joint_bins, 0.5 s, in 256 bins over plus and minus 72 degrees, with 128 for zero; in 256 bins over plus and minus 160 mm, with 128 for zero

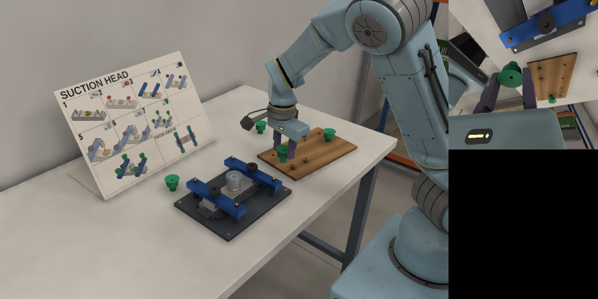R joints -53 27 -61 122 17 57 59, 450 35 1001, 0 0 -100, 98 -20 0, 38. Torso joints 518. Base. Camera -39 772 1535, 57 -63 -53, -74 -67 0

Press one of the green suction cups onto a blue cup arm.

126 133 133 129 135 124 131 118 128 128 128 128
